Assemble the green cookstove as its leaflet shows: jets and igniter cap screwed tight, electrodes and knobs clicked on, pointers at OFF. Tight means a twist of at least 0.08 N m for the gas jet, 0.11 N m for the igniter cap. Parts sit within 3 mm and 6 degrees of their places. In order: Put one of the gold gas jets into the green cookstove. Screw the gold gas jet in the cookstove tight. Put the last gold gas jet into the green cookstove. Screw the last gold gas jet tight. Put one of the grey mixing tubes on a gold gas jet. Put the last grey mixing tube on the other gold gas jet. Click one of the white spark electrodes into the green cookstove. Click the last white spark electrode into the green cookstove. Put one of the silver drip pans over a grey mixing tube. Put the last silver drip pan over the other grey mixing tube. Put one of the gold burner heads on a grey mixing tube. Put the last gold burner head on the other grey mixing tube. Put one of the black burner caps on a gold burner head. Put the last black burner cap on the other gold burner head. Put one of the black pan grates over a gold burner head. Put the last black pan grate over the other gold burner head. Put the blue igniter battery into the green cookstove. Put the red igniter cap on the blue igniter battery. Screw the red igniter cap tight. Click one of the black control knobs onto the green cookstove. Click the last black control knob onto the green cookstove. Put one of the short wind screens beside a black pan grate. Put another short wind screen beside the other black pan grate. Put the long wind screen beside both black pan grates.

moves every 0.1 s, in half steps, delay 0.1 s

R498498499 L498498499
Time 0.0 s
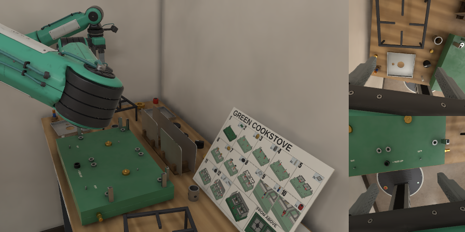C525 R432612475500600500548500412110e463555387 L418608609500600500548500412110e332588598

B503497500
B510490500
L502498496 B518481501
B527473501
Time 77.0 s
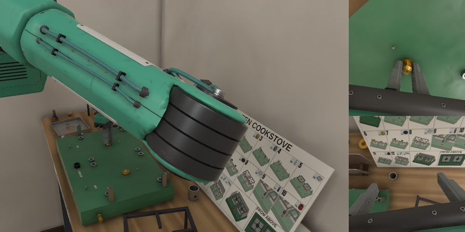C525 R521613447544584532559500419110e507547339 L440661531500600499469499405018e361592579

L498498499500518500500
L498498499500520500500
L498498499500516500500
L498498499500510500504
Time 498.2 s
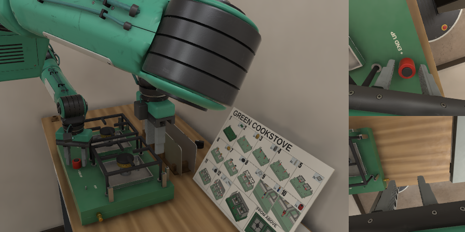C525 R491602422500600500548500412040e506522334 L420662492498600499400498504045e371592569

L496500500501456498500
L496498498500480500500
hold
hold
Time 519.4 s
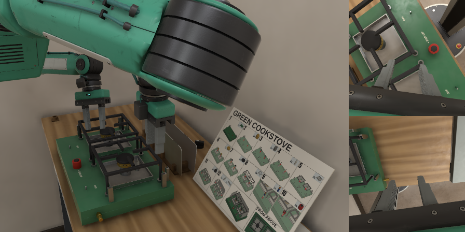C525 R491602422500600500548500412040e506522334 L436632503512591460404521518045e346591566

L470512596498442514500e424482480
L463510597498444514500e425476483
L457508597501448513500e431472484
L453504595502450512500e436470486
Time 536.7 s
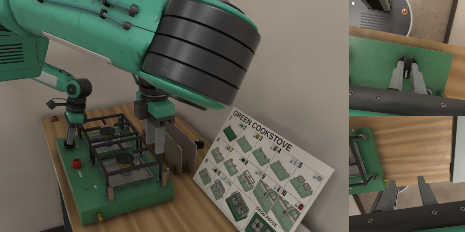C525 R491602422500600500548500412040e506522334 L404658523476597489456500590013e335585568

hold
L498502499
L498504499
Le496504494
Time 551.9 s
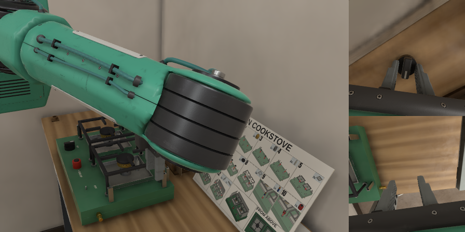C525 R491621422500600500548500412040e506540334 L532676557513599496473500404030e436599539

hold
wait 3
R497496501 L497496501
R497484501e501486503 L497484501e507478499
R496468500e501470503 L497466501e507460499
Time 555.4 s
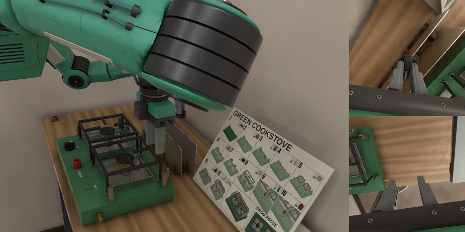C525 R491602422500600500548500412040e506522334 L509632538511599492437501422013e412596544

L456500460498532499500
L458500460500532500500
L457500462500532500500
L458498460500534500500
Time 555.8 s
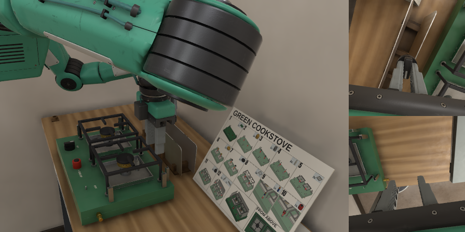C525 R491602422500600500548500412040e506522334 L500632529508599489420500440013e405598546

L460498461499532502500
L460498461499532502500
L458498460498532499500
L456498460498532499500
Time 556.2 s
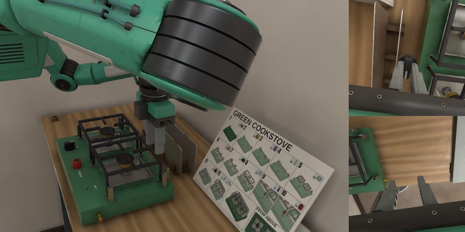C525 R491602422500600500548500412040e506522334 L492632520505599488407500462013e401599547

L456498460499532502500
L458498460500532500500
L458498460500532500500
L457498462500532500500
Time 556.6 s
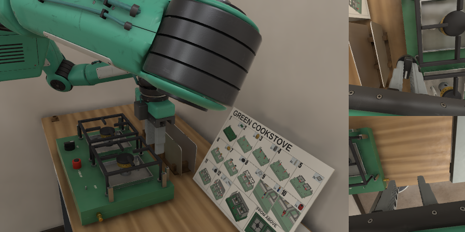C525 R491602422500600500548500412040e506522334 L483632511502599487401500486013e396600548

L457498462499534502500e490504498
L457498462499532502500
L461498459498532499500
L460498461498532499500
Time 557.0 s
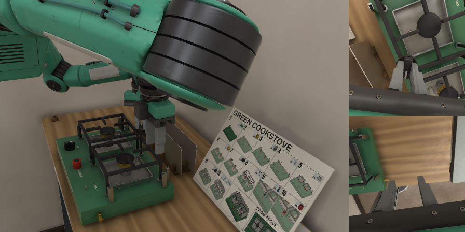C525 R491602422500600500548500412040e506522334 L474632502498599487401499511013e394601549

L460498461500532500500e504492515
L461500459500532500500e514486523
L459502459499532502500e511490515
L454502454499532502500
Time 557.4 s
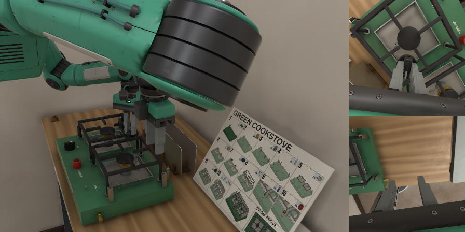C525 R491602422500600500548500412040e506522334 L466632493495599488407500536013e394599552

L451502451498532499500
L451502451498532499500
L452502454500532500500
L455502453500532500500e523492503
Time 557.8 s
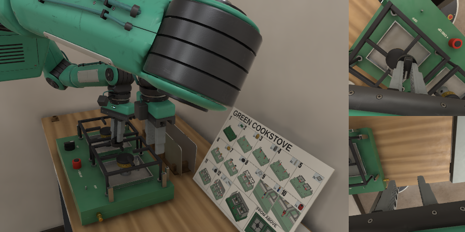C525 R491602422500600500548500412040e506522334 L456633482492599489418500557013e394600551

L454502454500532500500e528488505
L452502454500532500500e519496495
L451502453499532502500e513504484
L451502453500532500500
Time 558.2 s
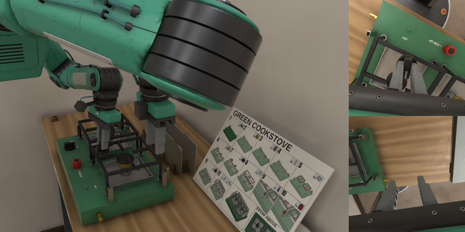C525 R491602422500600500548500412040e506522334 L446633472490599492435500576013e399598550

L455514457498530499500
L462530466498524499500
L472544479500514500500
L484554491500506500500
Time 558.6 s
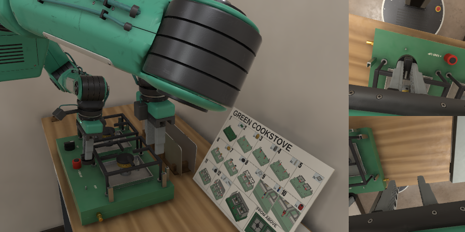C525 R491602422500600500548500412040e506522334 L437637462488599494453500589013e400600547

L493550497
L496536500
L497520501
L497508501
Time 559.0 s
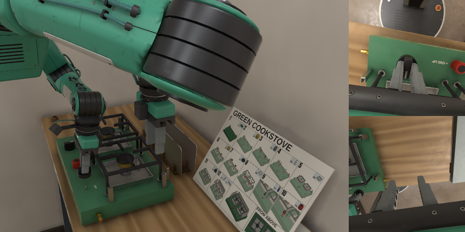C525 R491602422500600500548500412040e506522334 L435648461488599494456500590013e398601546

hold
hold
L497504501
L497512501
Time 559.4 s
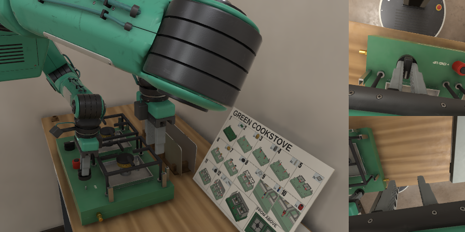C525 R491602422500600500548500412040e506522334 L435649461488599494456500590013e397601546

L497516501
L496518500
L496518500
L497518501
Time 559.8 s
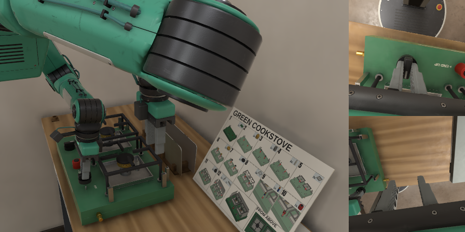C525 R491602422500600500548500412040e506522334 L435653461488599494456500590013e397601546

L497516501
L498512499
L498508499
hold
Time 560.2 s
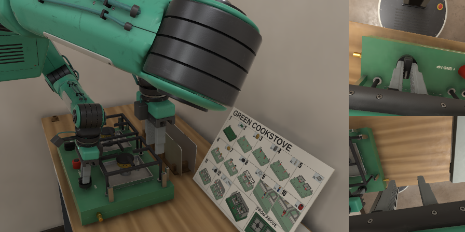C525 R491602422500600500548500412040e506522334 L435656461488599494456500590013e396602545

L497500501
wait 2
L497500501
hold
L497502501
L499502502
L497502501
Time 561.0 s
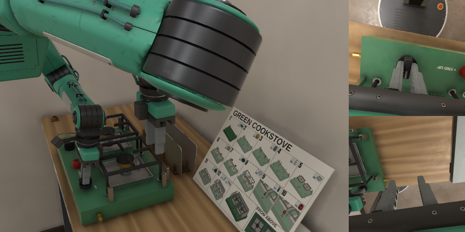C525 R491602422500600500548500412040e506522334 L435657461488599494456500590013e396602545

L497502501
L497502501
L497502501
L497502501
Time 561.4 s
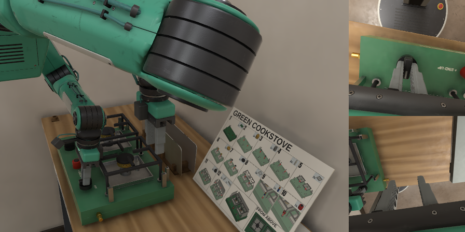C525 R491602422500600500548500412040e506522334 L435658461488599494456500590013e396602545

L497502501
L497504501
hold
L497502501
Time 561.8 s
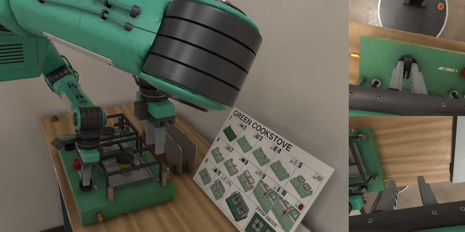C525 R491602422500600500548500412040e506522334 L435659461488599494456500590013e396602545

L497502501
L497504501
L497504503
L497502503
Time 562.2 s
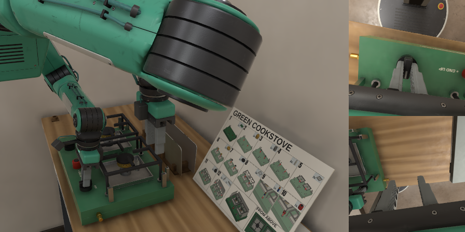C525 R491602422500600500548500412040e506522334 L435659461488599494456500590013e396602545

L497502501
L497504501
hold
hold
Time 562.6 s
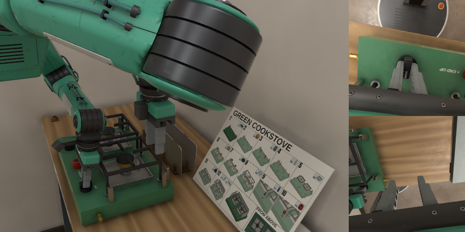C525 R491602422500600500548500412040e506522334 L435660461488599494456500590013e395602545

L497502501
hold
L497502501
L497502503
L497504503
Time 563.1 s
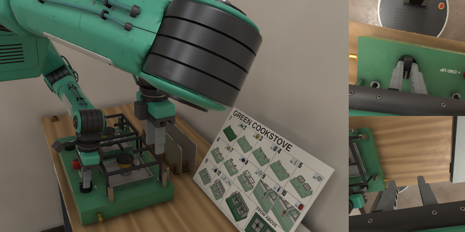C525 R491602422500600500548500412040e506522334 L435661461488599494456500590013e395602545

hold
hold
L497506501
hold
L497498501
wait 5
